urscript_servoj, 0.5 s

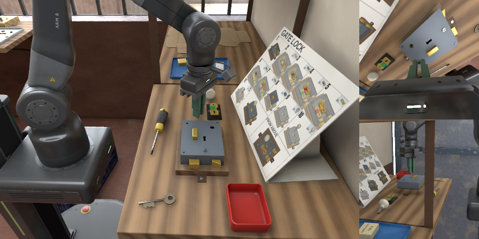R joints -16 24 101 0 54 -129, 458 50 111, 0 0 -100, -57 -82 0, 9. Torso joints 454. Camera 436 -558 537, -4 80 -60, 100 4 -1
servoj([-0.2850, 0.4258, 1.7699, 0.0053, 0.9454, -2.2568])
rq_move(234)
set_torso([0.454])

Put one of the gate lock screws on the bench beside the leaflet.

servoj([-0.2118, 0.5072, 1.6637, 0.0013, 0.9682, -1.3183])
rq_move(255)
